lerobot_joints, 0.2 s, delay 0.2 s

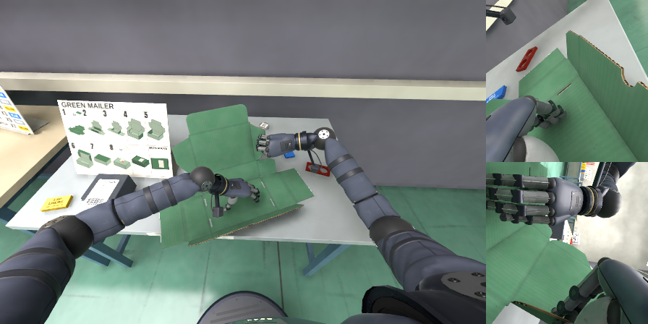R joints 29 33 -18 84 100 -66 -128, 611 -165 142, 73 46 -50, -44 88 16, 0, tips 16 31 125, 24 42 123, 5 45 122, -12 45 121, -28 49 109. L joints 54 22 -80 92 68 -47 -18, 459 -68 13, 2 -6 -100, -15 99 -6, 96, tips 14 19 119, 21 -106 124, 4 -106 125, -13 -107 122, -28 -105 102. Torso joints 693. Base. Head -10 48. Camera 125 -13 623, 66 -12 -74, -17 -98 0
{"right_j1.pos": 29.0, "right_j2.pos": 32.5, "right_j3.pos": -17.9, "right_j4.pos": 84.3, "right_j5.pos": 100.5, "right_j6.pos": -65.7, "right_j7.pos": -128.0, "right_grip.pos": 0, "right_thumb_x.pos": 15.9, "right_thumb_y.pos": 31.0, "right_thumb_z.pos": 124.7, "right_index_x.pos": 23.5, "right_index_y.pos": 42.4, "right_index_z.pos": 122.7, "right_middle_x.pos": 5.0, "right_middle_y.pos": 44.5, "right_middle_z.pos": 122.1, "right_ring_x.pos": -12.2, "right_ring_y.pos": 44.8, "right_ring_z.pos": 120.9, "right_little_x.pos": -27.7, "right_little_y.pos": 49.2, "right_little_z.pos": 109.0, "left_j1.pos": 54.0, "left_j2.pos": 21.5, "left_j3.pos": -80.3, "left_j4.pos": 91.5, "left_j5.pos": 67.9, "left_j6.pos": -47.4, "left_j7.pos": -18.3, "left_grip.pos": 100, "left_thumb_x.pos": 14.4, "left_thumb_y.pos": 18.9, "left_thumb_z.pos": 119.3, "left_index_x.pos": 21.0, "left_index_y.pos": -106.0, "left_index_z.pos": 123.9, "left_middle_x.pos": 4.2, "left_middle_y.pos": -106.4, "left_middle_z.pos": 125.0, "left_ring_x.pos": -12.6, "left_ring_y.pos": -107.1, "left_ring_z.pos": 121.8, "left_little_x.pos": -27.8, "left_little_y.pos": -104.5, "left_little_z.pos": 102.1, "t1.pos": 692.8, "forward.pos": 0.0, "left.pos": 0.0, "turn_left.pos": 0.0, "pan.pos": -10.0, "tilt.pos": 48.1}

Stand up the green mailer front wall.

{"right_j1.pos": 31.1, "right_j2.pos": 31.0, "right_j3.pos": -18.0, "right_j4.pos": 79.6, "right_j5.pos": 102.2, "right_j6.pos": -67.9, "right_j7.pos": -130.4, "right_grip.pos": 0, "right_thumb_x.pos": 21.2, "right_thumb_y.pos": 56.4, "right_thumb_z.pos": 115.5, "right_index_x.pos": 19.2, "right_index_y.pos": 35.0, "right_index_z.pos": 118.9, "right_middle_x.pos": 4.3, "right_middle_y.pos": 43.5, "right_middle_z.pos": 121.1, "right_ring_x.pos": -11.9, "right_ring_y.pos": 43.7, "right_ring_z.pos": 120.3, "right_little_x.pos": -27.6, "right_little_y.pos": 49.2, "right_little_z.pos": 109.0, "left_j1.pos": 53.9, "left_j2.pos": 20.5, "left_j3.pos": -81.2, "left_j4.pos": 89.3, "left_j5.pos": 68.5, "left_j6.pos": -48.3, "left_j7.pos": -19.3, "left_grip.pos": 99, "left_thumb_x.pos": 13.3, "left_thumb_y.pos": 15.7, "left_thumb_z.pos": 119.9, "left_index_x.pos": 21.0, "left_index_y.pos": -106.2, "left_index_z.pos": 123.8, "left_middle_x.pos": 5.0, "left_middle_y.pos": -103.6, "left_middle_z.pos": 126.7, "left_ring_x.pos": -12.6, "left_ring_y.pos": -107.3, "left_ring_z.pos": 122.1, "left_little_x.pos": -27.8, "left_little_y.pos": -104.7, "left_little_z.pos": 102.1, "t1.pos": 692.0, "forward.pos": 0.0, "left.pos": 0.0, "turn_left.pos": 0.0, "pan.pos": -9.9, "tilt.pos": 48.0}
